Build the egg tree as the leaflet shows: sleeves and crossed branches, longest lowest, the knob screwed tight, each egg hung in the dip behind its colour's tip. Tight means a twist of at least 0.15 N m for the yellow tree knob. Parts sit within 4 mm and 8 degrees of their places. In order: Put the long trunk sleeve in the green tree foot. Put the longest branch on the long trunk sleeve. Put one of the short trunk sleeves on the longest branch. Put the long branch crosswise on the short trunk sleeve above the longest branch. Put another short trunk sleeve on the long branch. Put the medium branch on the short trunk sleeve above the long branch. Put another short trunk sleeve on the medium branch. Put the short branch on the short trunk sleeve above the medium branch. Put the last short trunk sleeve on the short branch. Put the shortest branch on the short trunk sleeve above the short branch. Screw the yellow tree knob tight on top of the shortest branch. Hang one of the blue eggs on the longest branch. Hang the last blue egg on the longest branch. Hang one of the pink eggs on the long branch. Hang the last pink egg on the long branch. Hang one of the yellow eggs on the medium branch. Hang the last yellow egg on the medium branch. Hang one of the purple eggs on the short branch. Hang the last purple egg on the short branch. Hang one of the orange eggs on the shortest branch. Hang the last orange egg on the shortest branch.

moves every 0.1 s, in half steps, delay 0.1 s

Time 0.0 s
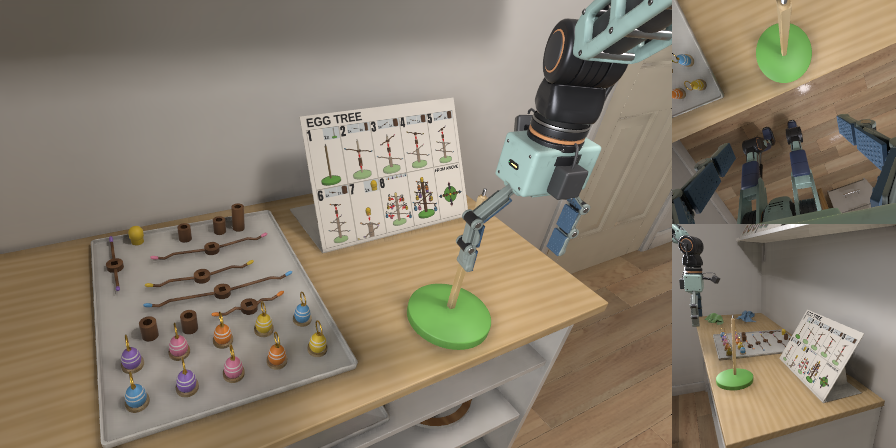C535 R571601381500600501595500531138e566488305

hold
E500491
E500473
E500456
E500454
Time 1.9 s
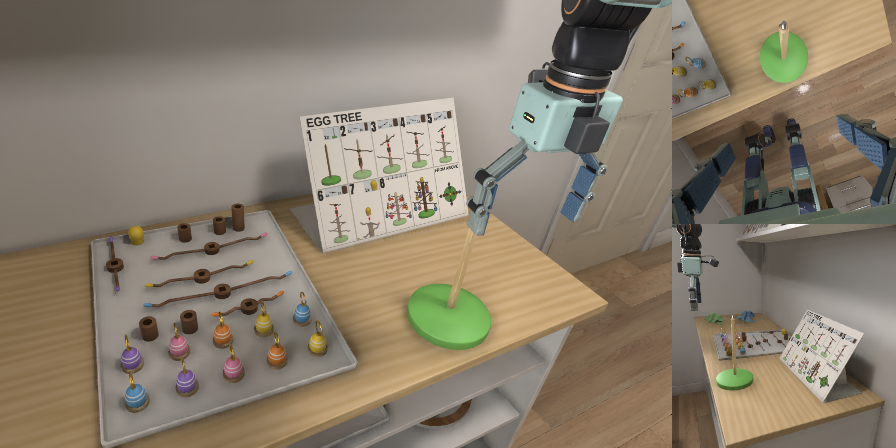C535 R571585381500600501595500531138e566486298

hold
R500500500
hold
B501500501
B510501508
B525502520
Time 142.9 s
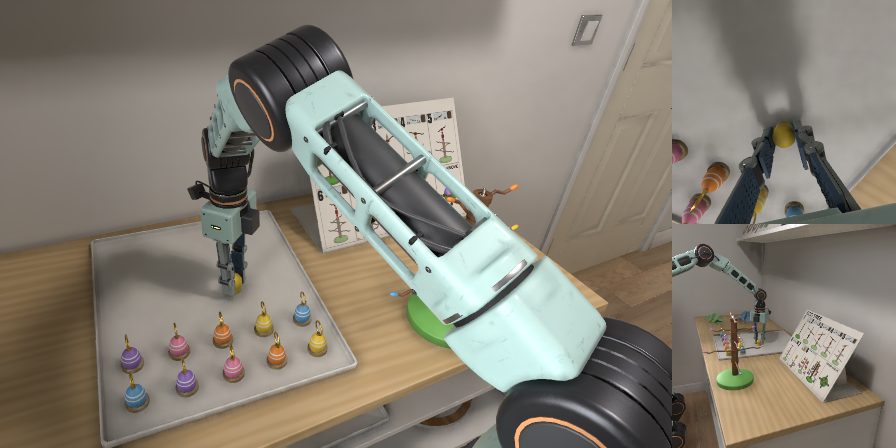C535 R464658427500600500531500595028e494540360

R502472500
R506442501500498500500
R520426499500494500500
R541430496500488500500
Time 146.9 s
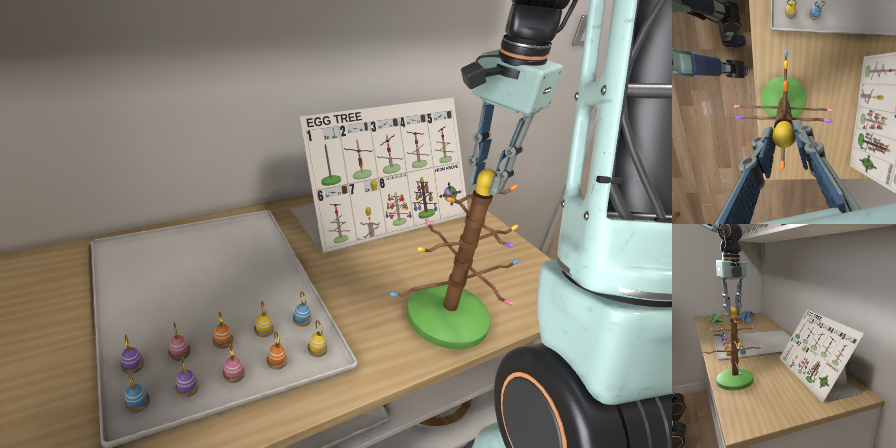C535 R569588416500600501434499575027e549491335

hold
hold
R500504500500506500500
R500504500500516502500
R500504500500534502500
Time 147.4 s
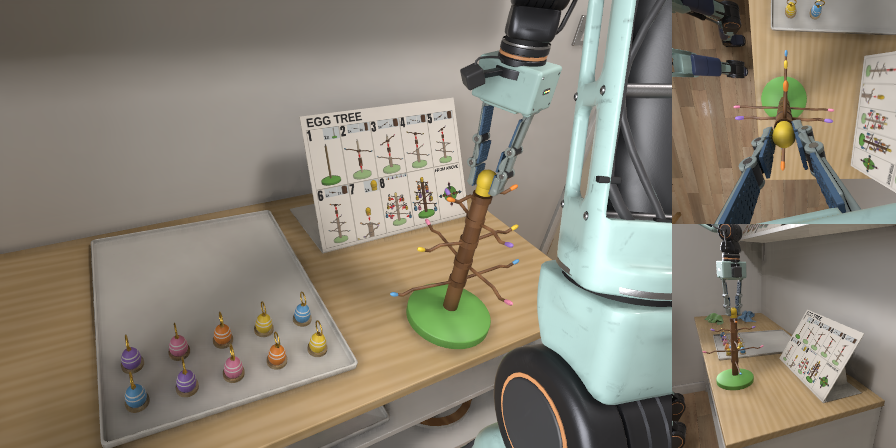C535 R569588416501600501435500576027e549491335

R500504500500552500500
R500504500500576500500
R500506500500598500500
R500506500502606500500
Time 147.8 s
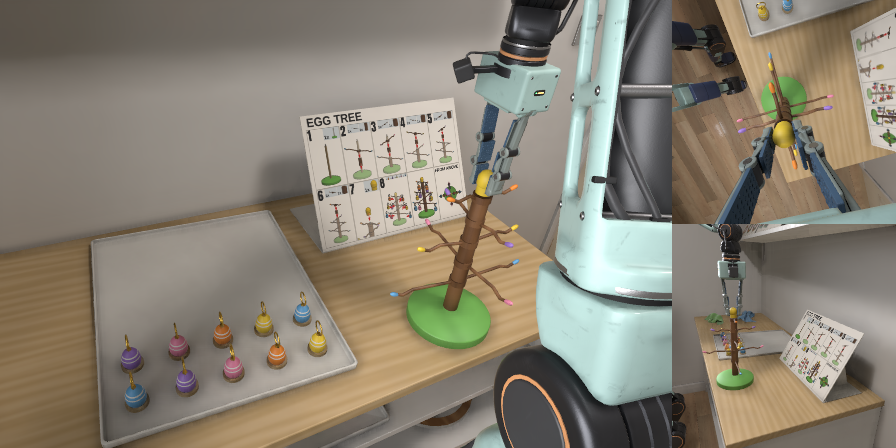C535 R569588416500600501468499595027e548491335

R500506500502608500500
R500506500500608500500e479504503
R500504500500610500500
R500504498500608500500
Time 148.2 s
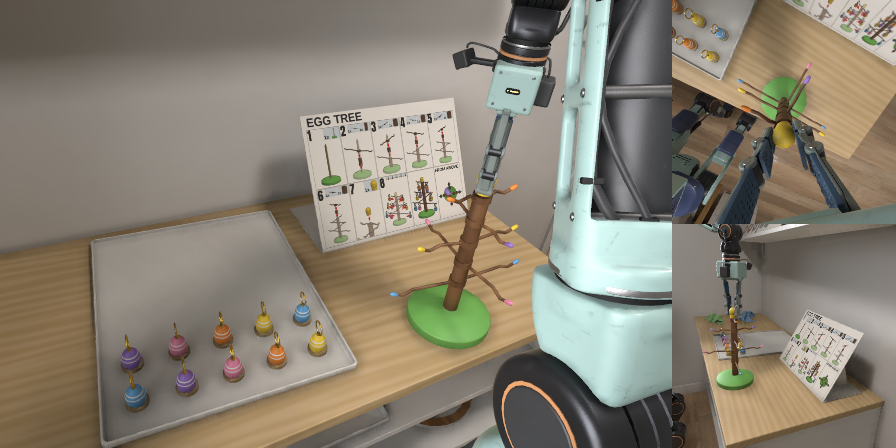C535 R569588416500600501545499589027e545491336

R500506498500606500500
R500506498500606500500
R500506498500608500500
R498506498500608500500e475506506
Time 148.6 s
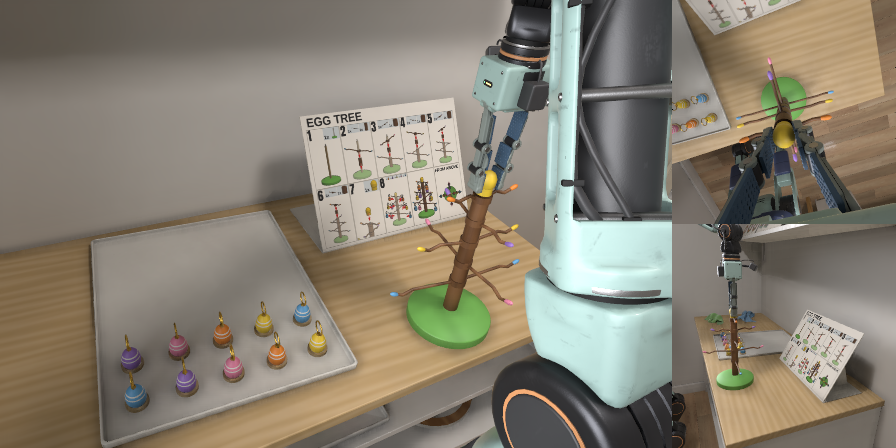C535 R569588417500600501595500530027e542492337

R498506498500604500500
R498504498500580500500
R498504498500552500500
R498504498500538500500
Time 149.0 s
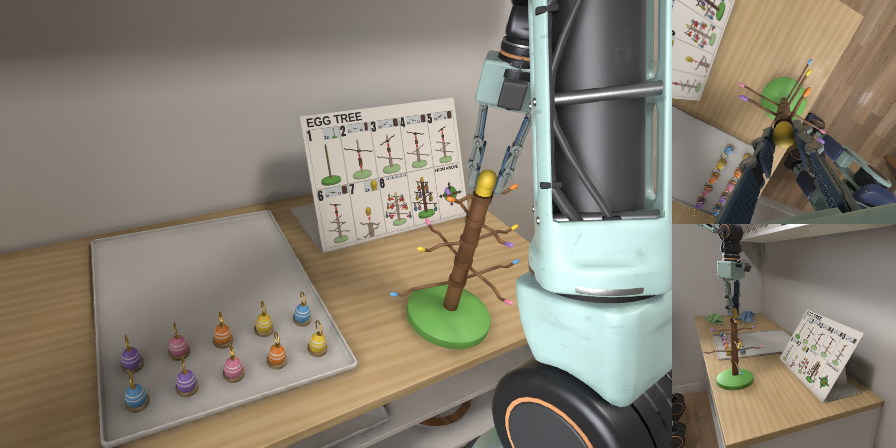C535 R569588417500600501592500461027e537493338

R498504498500536500500
R498504498500536500500
R498506498500536500500
R498506498500536500500
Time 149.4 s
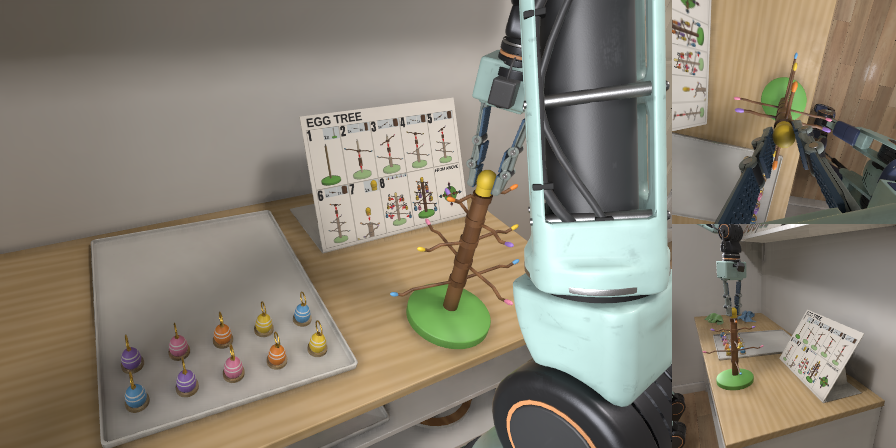C535 R569588417500600501578500437027e536494338

R498506498500536500500e483506504
R498506498500536500500
R498506498500536500500
R498506498500536500500
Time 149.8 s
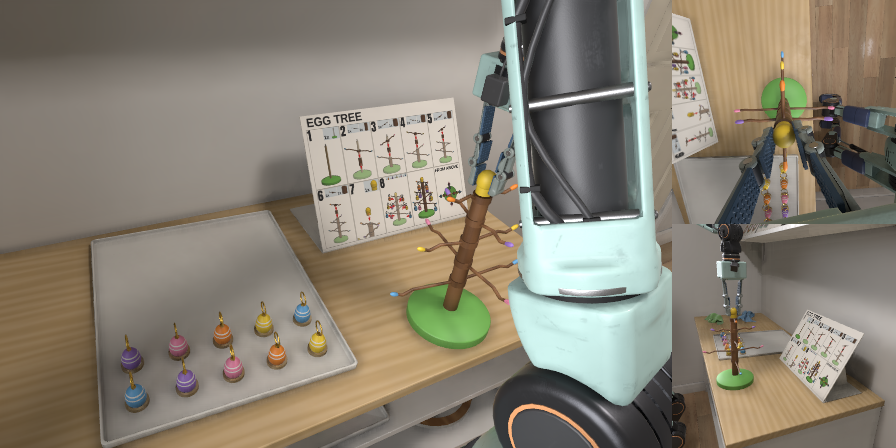C535 R569588417500600501558500419027e533495339

R498506500500542500500
R498506500500566500500
R498506498500586500500
R498506500502574500500
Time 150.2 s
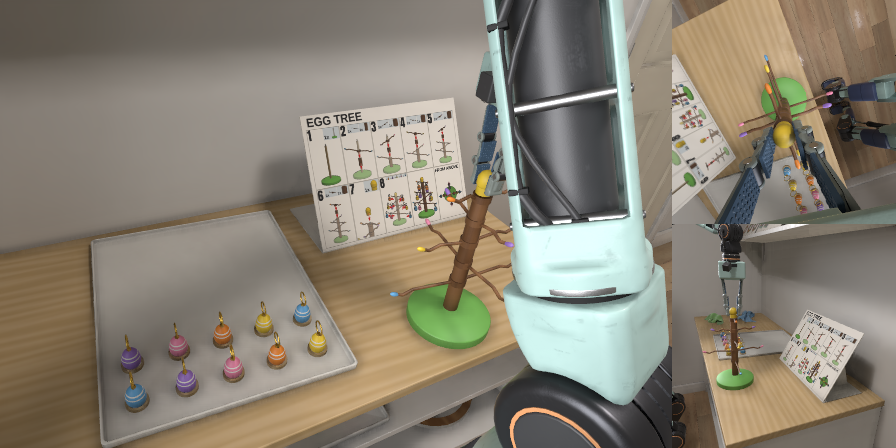C535 R569588416500600501525501403027e530496340

R498506500502552500500e477512507
R498506500500540500500
R498506500500536500500
R498506500500536500500
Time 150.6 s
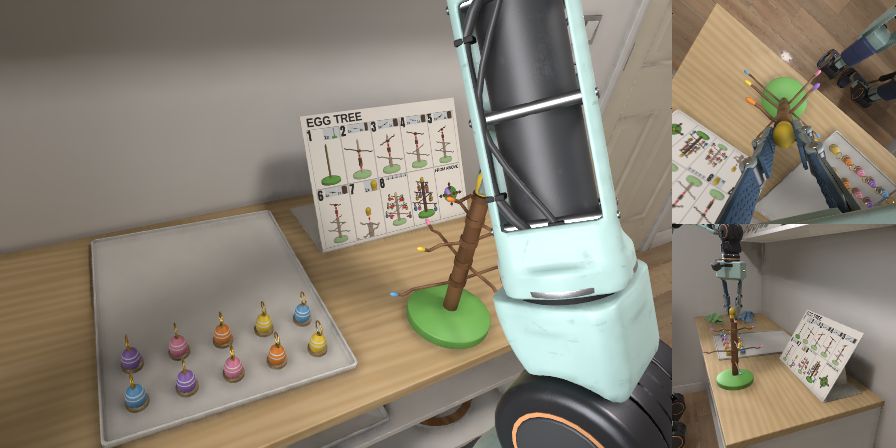C535 R569588416500600501482501402027e525499342

R498506500500540500500
R498506500500566500500
R498506500500592500500
R498506500500606500500e456534522
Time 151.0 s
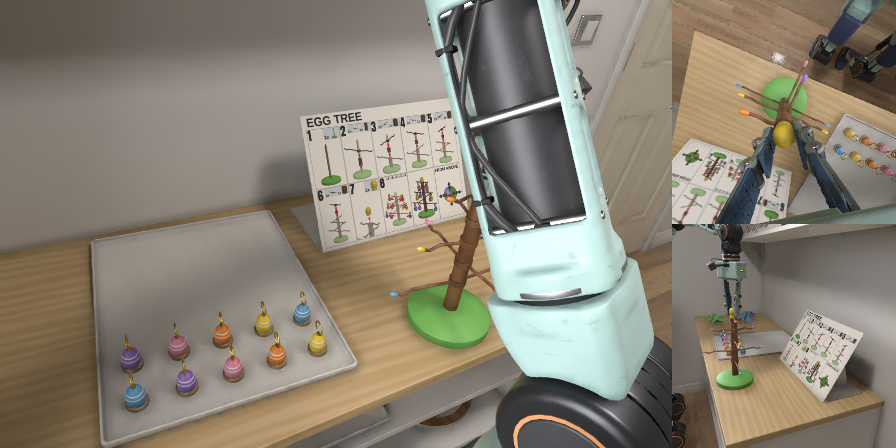C535 R569588416500600501449501414027e522501344

R498506500500602500500
R498506500500586500500
R500506500500562500500
R500506500500534500500
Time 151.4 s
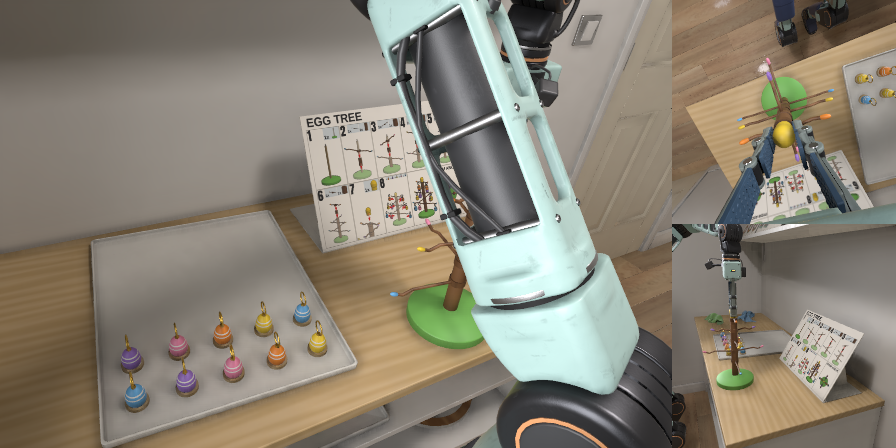C535 R569588416500600501405500470027e514508348

hold
hold
R500506500500514500500
R500506500500528500500
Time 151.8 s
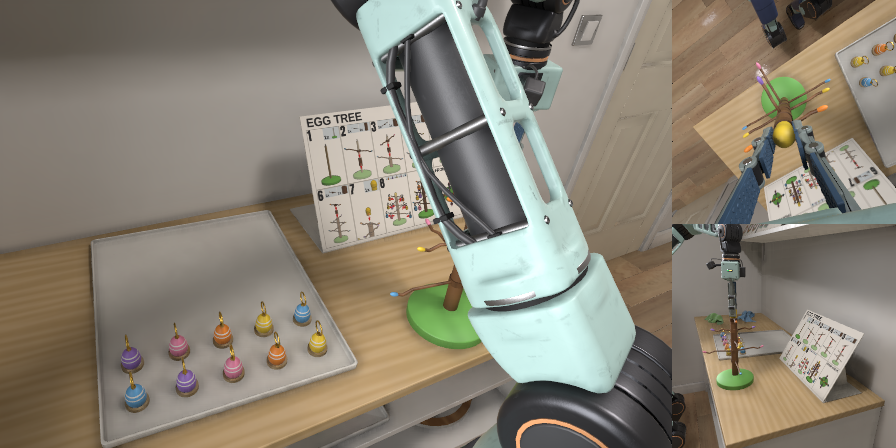C535 R569588416500600501401500484027e513509349

R500506500500534500500
R500506500500534500500
R500506500500532500500
R500506500500526500500e486516510
